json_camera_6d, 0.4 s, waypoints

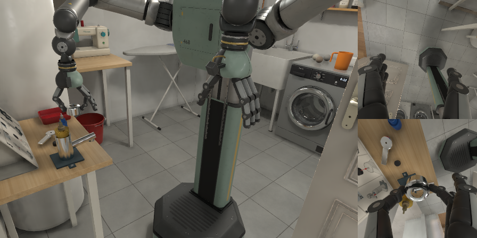R -408 -45 952, -5 90 43, 93 -12 35, 46, tips 0 -33 145, 23 79 145, 0 30 146, -23 78 145. L 114 -25 609, -5 90 44, -73 -33 60, 126, tips 0 76 145, 23 -74 147, 0 -74 147, -23 -74 147. Base. Camera 573, 5 -90 -44
{"right": {"position": [-0.408, -0.045, 0.952], "rotation": [-0.364, -0.422, 0.830, 0.930, -0.115, 0.349], "gripper": 0.046, "thumb": [0.000, -0.033, 0.145], "index": [0.023, 0.079, 0.145], "middle": [0.000, 0.030, 0.146], "ring": [-0.023, 0.078, 0.145]}, "left": {"position": [0.114, -0.025, 0.609], "rotation": [-0.685, 0.294, -0.667, -0.728, -0.332, 0.600], "gripper": 0.126, "thumb": [0.000, 0.076, 0.145], "index": [0.023, -0.074, 0.147], "middle": [0.000, -0.074, 0.147], "ring": [-0.023, -0.074, 0.147]}, "base": [0.000, 0.000, 0.000]}

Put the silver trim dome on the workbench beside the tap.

{"right": {"position": [-0.411, 0.037, 1.024], "rotation": [-0.394, -0.420, 0.817, 0.918, -0.135, 0.373], "gripper": 0.031, "thumb": [0.000, -0.008, 0.137], "index": [0.023, 0.079, 0.145], "middle": [0.000, -0.006, 0.132], "ring": [-0.023, 0.077, 0.145]}, "left": {"position": [0.114, -0.024, 0.608], "rotation": [-0.684, 0.295, -0.667, -0.728, -0.333, 0.600], "gripper": 0.126, "thumb": [0.000, 0.076, 0.145], "index": [0.023, -0.074, 0.147], "middle": [0.000, -0.074, 0.147], "ring": [-0.023, -0.074, 0.147]}, "base": [0.000, 0.000, 0.000]}
